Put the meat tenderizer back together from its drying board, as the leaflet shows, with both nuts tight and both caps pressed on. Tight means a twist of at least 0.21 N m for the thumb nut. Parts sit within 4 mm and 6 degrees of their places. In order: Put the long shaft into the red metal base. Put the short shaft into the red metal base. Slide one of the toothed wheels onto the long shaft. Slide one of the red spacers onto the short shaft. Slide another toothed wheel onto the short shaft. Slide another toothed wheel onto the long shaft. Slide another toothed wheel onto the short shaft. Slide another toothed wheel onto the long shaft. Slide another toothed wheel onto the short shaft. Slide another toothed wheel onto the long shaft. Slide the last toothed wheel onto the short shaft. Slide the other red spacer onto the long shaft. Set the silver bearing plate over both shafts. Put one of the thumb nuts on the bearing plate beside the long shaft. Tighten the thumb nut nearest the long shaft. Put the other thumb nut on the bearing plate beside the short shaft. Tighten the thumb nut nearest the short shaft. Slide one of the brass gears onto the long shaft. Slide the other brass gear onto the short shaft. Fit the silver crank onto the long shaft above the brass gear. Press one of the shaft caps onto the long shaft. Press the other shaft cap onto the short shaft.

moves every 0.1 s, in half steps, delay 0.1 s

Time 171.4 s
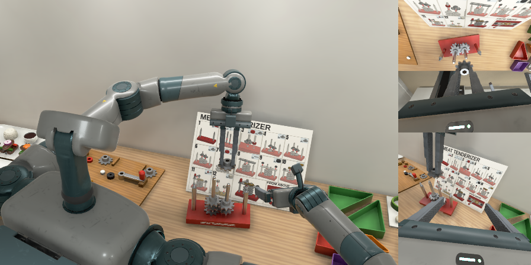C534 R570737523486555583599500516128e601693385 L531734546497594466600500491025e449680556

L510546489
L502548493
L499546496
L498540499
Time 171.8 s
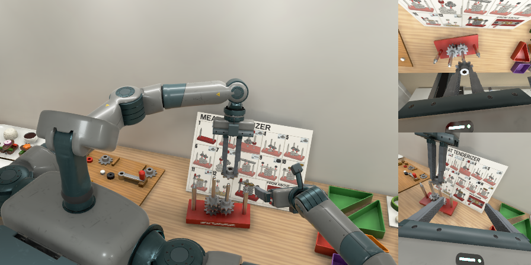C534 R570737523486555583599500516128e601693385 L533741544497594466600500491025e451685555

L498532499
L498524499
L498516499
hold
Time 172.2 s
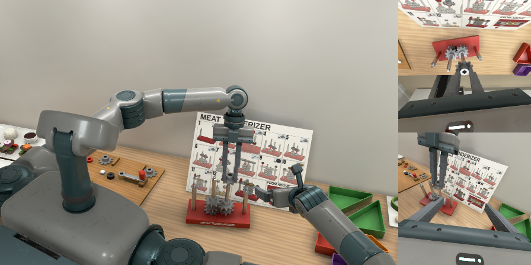C534 R570737523486555583599500516128e601693385 L533747544497594466600500491025e451688556

hold
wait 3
L496498499500502500500
L494498500
hold
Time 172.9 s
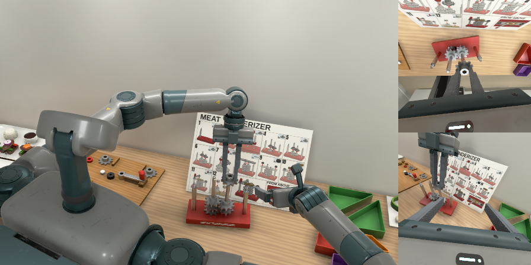C534 R570737523486555583599500516128e601693385 L533748544497594466600500491025e451689556

hold
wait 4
L496500499
L496504499
L494506500
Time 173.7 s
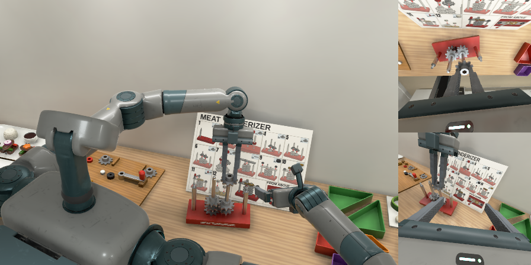C534 R570737523486555583599500516128e601693385 L533748544497594466600500490025e451689556

L494508500
L493510498
L493512498
L493512498
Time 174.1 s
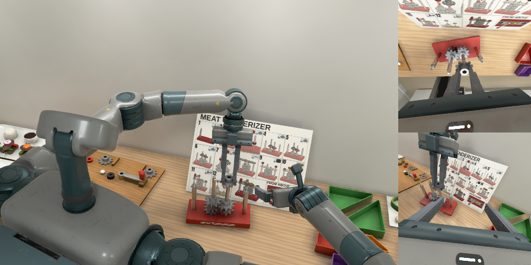C534 R570737523486555583599500516128e601693385 L532749544497594466600500490025e451690556

L495512497
L496512499
L496512499
L498512499
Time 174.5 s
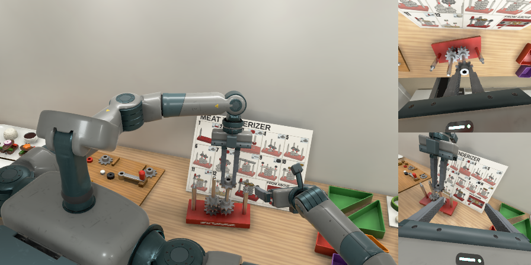C534 R570737523486555583599500516128e601693385 L532752544496594466600500490025e450691556

L498512499
L498510499
L498510499
L496506499
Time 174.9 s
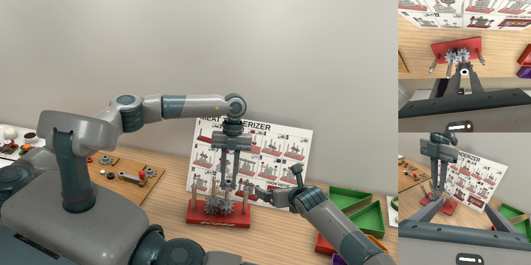C534 R570737523486555583599500516128e601693385 L532754544496594466600500490025e450692556

hold
hold
hold
L495502497
L495504497
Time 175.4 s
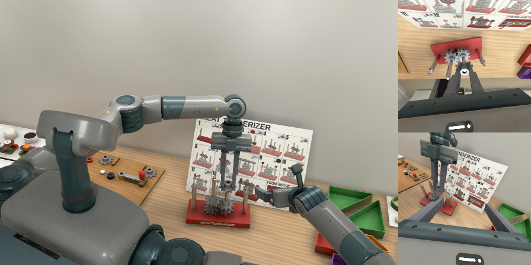C534 R570737523486555583599500516128e601693385 L532755544497594466600500490025e450693557

L497508497
L498512499
L498518499
L496524501
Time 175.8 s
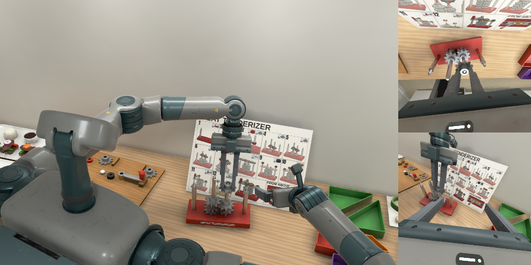C534 R570737523486555583599500516128e601693385 L532756544497594466600500490025e450694557

L494528502
L494532502
L494534500
L496536499e503516497
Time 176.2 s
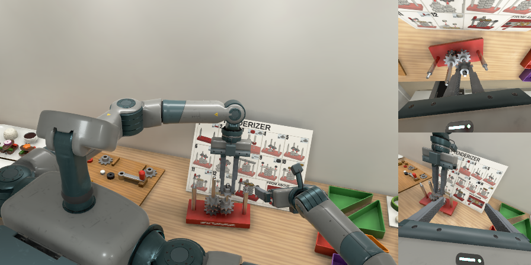C534 R570737523486555583599500516128e601693385 L532760544496594466600500490025e450696557

Re501500504 L496534499
L498532501
L498524501
L496522499
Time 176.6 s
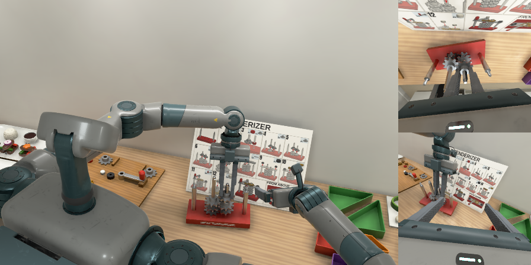C534 R570737523486555583599500516128e601694385 L532766544497594466600500490025e450698557

L494516500
hold
L496504499
hold
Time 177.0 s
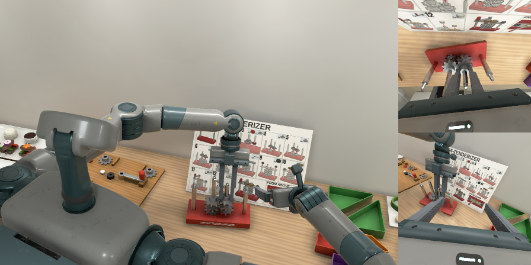C534 R570737523486555583599500516128e601693385 L531769545496594466600500490025e450700557

hold
L496500499500500500515
L496500499500500500506
hold
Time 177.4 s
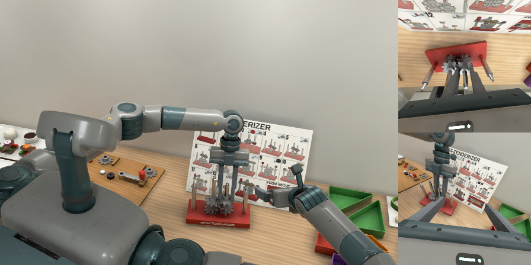C534 R570737523486555583599500516128e601693385 L531770545497594466600500490040e449700557

hold
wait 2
L499490498
L499482498
L499468498
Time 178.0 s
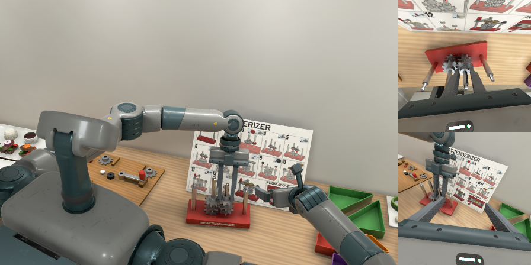C534 R570737523486555583599500516128e601693385 L531769545497594466600500490031e449700557

L497456497
L495440497
L495426495
L498408499
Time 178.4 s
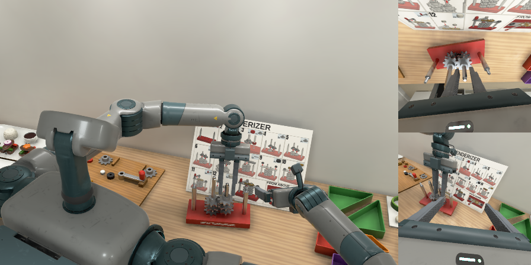C534 R570737523486555583599500516128e601693385 L531763544497594466600500490031e449697557

L500396500
L493394506500496500500
L482402509500494500500
L465416518500488500500
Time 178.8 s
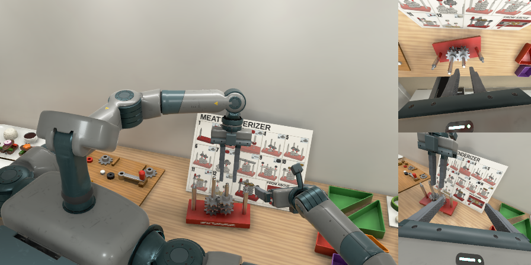C534 R570737523486555583599500516128e601693385 L532747545497594466600500491031e449689557

L448434524500482500500
L432452533500476500500
L419468538500470500500
L405484548498464501500
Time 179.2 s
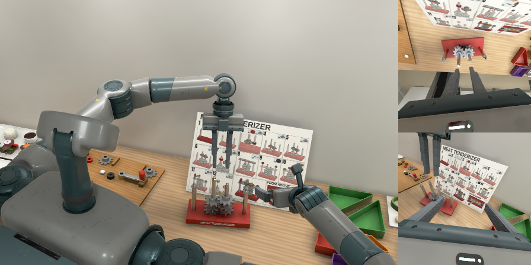C534 R570737523486555583599500516128e601693385 L524737549500594467600500501031e442682561

L395496555498458501500
L387504559498456501500
L384508560500456500500
L386512560500458500500
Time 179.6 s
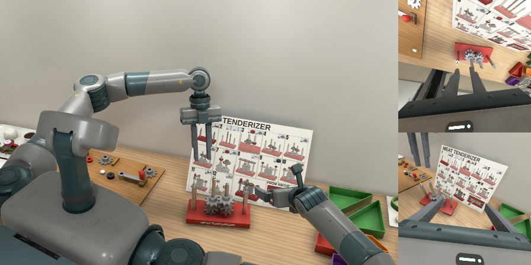C534 R570737523486555583599500516128e601693385 L509737557508594467597500523031e422682568

L387516559500458500500
L389522557498458501500
L391528556498458501500e372516509
Re502500506 L391534556500460500500
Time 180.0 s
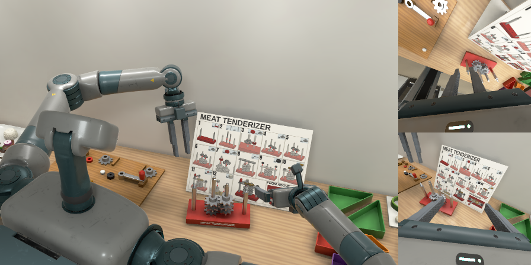C534 R570737523486555583599500516128e601693385 L492739566515594470589500545031e400684573

L389538559500460500500
L390540561500460500500e383522490
Re501502504 L390536562500460500500
L388536563500462500500
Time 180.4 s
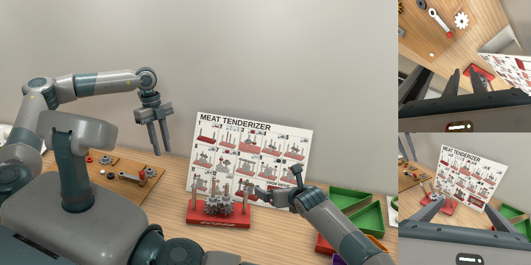C534 R570737523486555583599500516128e601693385 L475746576522594474577500563031e380688573

L389536565500462500500
L389540565500466500500
L395540565500468500500
L400538566500474500500
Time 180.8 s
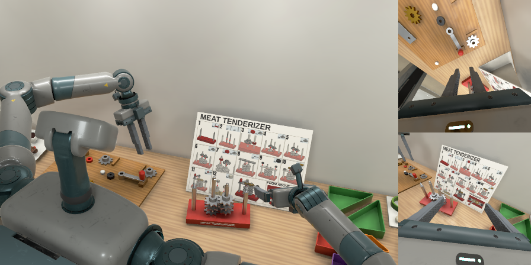C534 R569737523486555583599500516128e601693385 L458752586527594479563500577031e363690569

L401538570500476500500
L401536570500482500500
L399536572500486500500
L402536576501488502500
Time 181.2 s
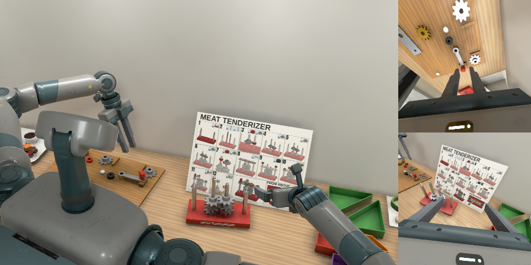C534 R570737523486555583599500516128e601693385 L443758597529594482553500585031e351694566

L403536578501490502500
L408536574501490502500
L411536571502492499500e483512492
L423540560502492499500
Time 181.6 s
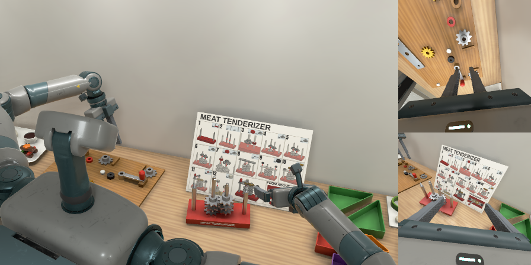C534 R570737523486555583599500516128e601693385 L428764609530594483548500588031e346697563

L437542550
L454544537502494501500
L469546525
L480546511
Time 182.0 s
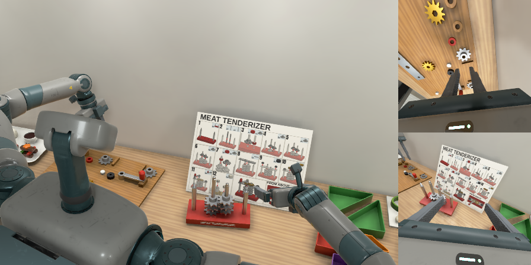C534 R569737523486555583599500516128e601693385 L419771617531594485545500589031e344699562

L488544503
L493538498
L497532497500500500500
L499522498
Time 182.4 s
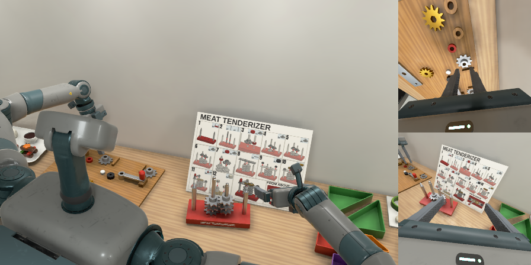C534 R569737523486555583599500516128e601693385 L417778618530594485545500589031e344702562

L499514498
hold
L499502498
hold
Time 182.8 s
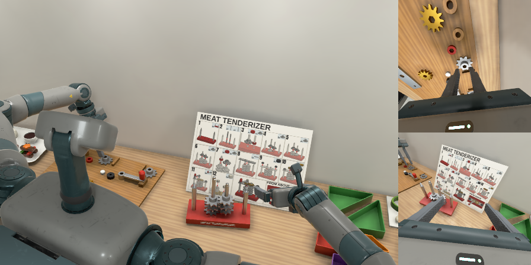C534 R569737523486555583599500516128e601693385 L417780618531594485545500589031e344703562

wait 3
L501498498
hold
hold
L501500498500500500509
L500502500
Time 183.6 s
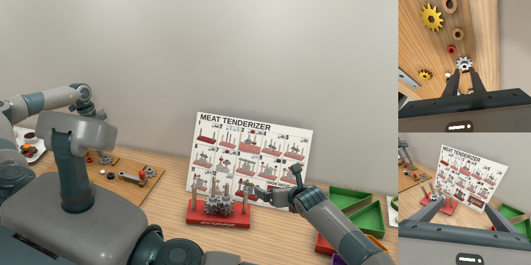C534 R569737523486555583599500516128e601693385 L417780618530594485545500589031e345703562

L500508500
L500512500
L499518498
L499522498
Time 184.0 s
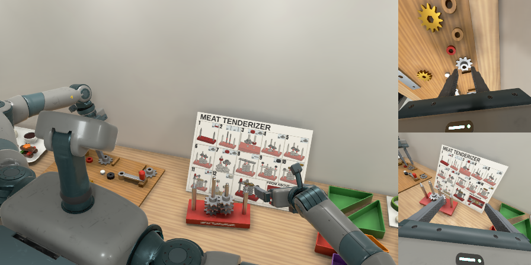C534 R569737523486555583599500516128e601693385 L417782619530594485545500589040e345704562

L498524499
L498524499
L499518498
L500512500
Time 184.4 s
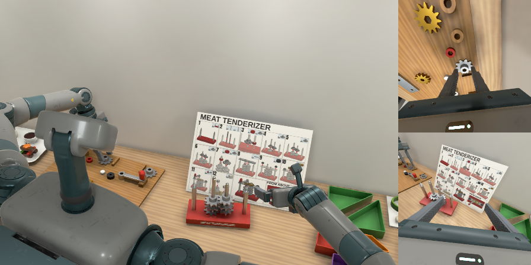C534 R569737523486555583599500516128e601693385 L417785619530594485545500589040e346705563

L500506500
hold
L499500498
hold
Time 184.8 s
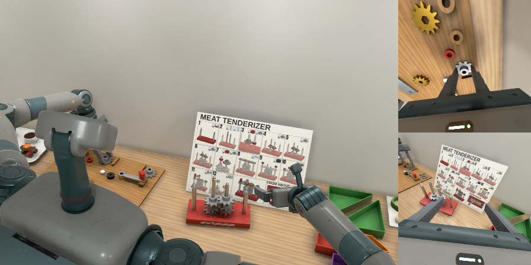C534 R569737523486555583599500516128e601693385 L417787619530594485545500589040e346706563

hold
L499498498500500500460
hold
hold
hold
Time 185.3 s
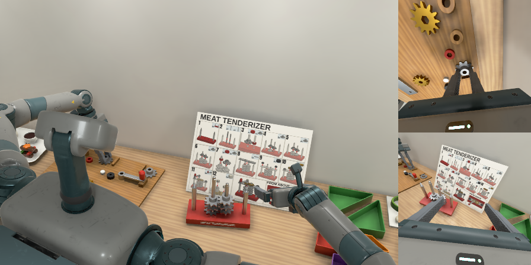C534 R569737523486555583599500516128e601693385 L417787619530594485545500589025e346706563

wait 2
L499496498
L501494498
L499486498
L499476496
L497464497
L498452499
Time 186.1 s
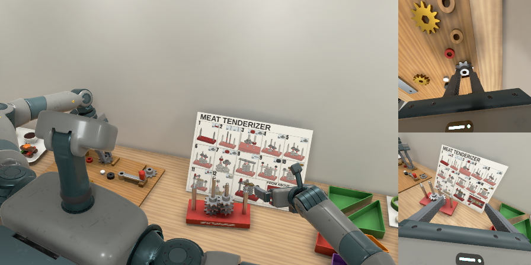C534 R569737523486555583599500516128e601693385 L417786619530594485545500589025e346706563

L500438500
L502428499e501468504
Re501500504 L505420495
L509416487500502500500
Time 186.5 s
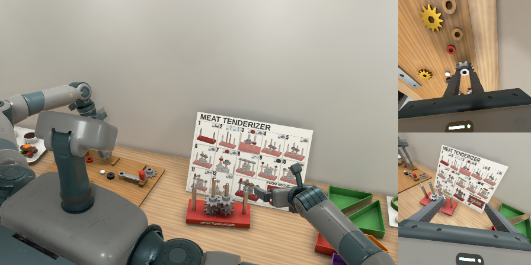C534 R569737523486555583599500516128e601693385 L417778619531594485545500589025e345702562

L519416476500504500500
L528422466500506500500
L541430454500508500500
L558436445500510500500
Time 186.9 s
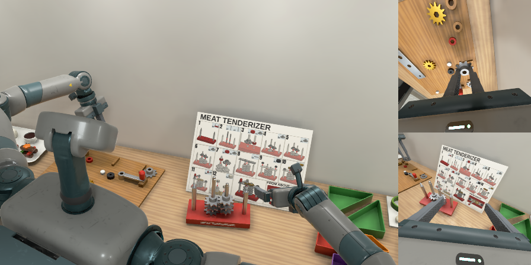C534 R569737523486555583599500516128e601693385 L419765616530594485546500589025e344696562

L573444433498512501500
L584448426498514501500
L588454419498516501500
L589456414499518498500
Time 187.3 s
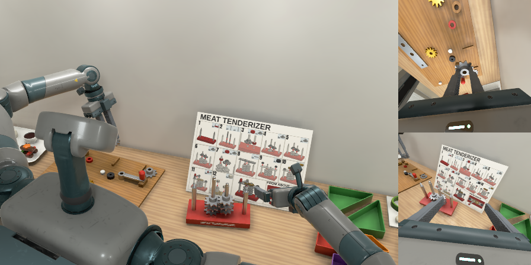C534 R569737523486555583599500516128e601693385 L430756607529594483551500586025e346693563

L589458416499520498500
L590456420499522498500
L592456426500526500500
L595454431500530500500
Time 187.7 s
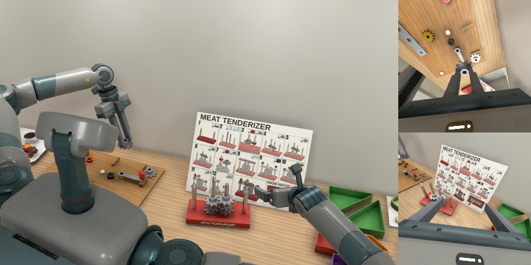C534 R569737523486555583599500516128e601693385 L444750595527594480560500580025e352690566

L596452433500534500500
L596450433499536498500e595474524
L596450433499538498500
L596452433498540501500
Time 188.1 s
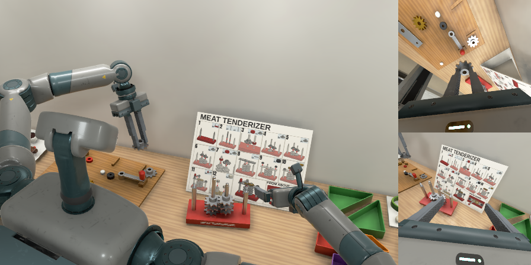C534 R570737523486555583599500516128e601693385 L459743584523594476572500569025e364687570

L598450432500540500500
L599450430500540500500
L598458432499540498500
L596466435499540498500e619478503
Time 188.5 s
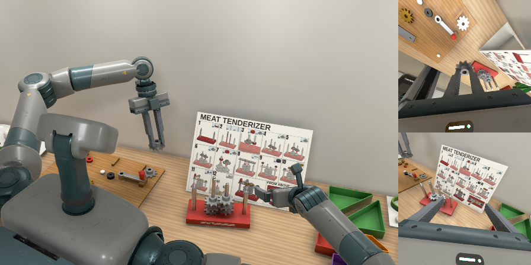C534 R570737523486555583599500516128e601694385 L474735574517594471585500552025e381683572

L593476438499538498500
L590482443500536500500
L589490445502536499500
L591492447502534499500
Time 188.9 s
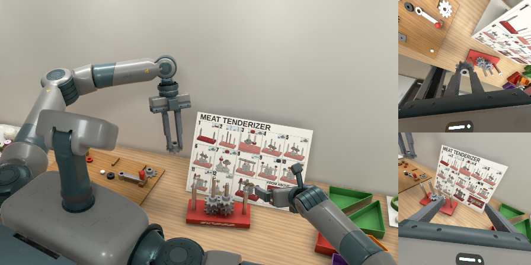C534 R570737523486555583599500516128e601692385 L489731564511594468595500533025e399680572

L587494446501534498500
L584496444499534498500
L579496446499534498500
L575500447500532500500
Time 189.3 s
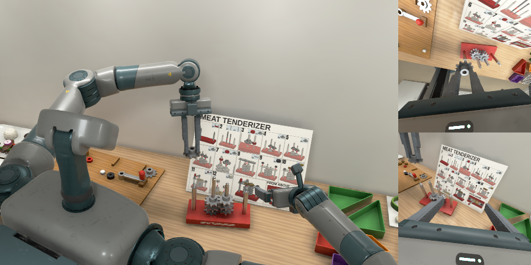C534 R570737523486555583599500516128e601692385 L504730556505594467599500514025e417679570

L570506452500528500500
L561514457500524500500
L547522467500520500500
L535528474501514498500
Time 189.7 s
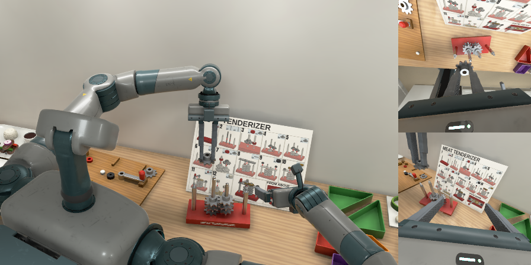C534 R570737523486555583599500516128e601692385 L515731549499594466600500498025e432680565

L521534484501510498500
L508536492
L501536496
L497532497
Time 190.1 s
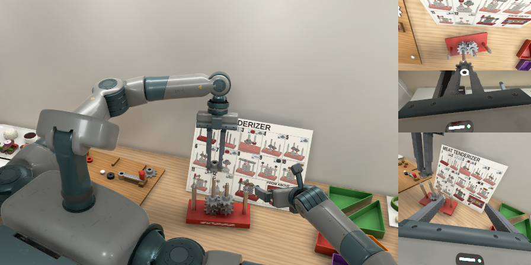C534 R570737523486555583599500516128e601692385 L520736546497594466600500491025e438683563

L498524499500500500500
L498514499
L498506501
hold
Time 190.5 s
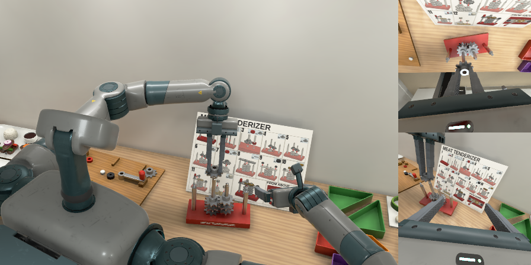C534 R570737523486555583599500516128e601692385 L520741546497594466600500491025e438685563

hold
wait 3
L496498499e505494497
L494498500
L494498500
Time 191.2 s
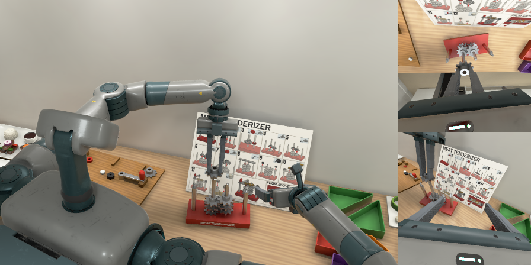C534 R570737523486555583599500516128e601692385 L520741546497594466600500491025e438685563

hold
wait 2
L496500499
hold
L496504499
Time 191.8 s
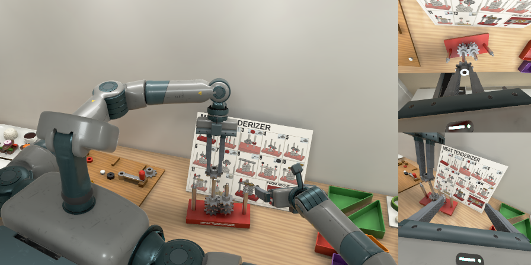C534 R570737523486555583599500516128e601693385 L520741546497594466600500491025e437685563

L498506499
L498508499
L498510499
L497512497
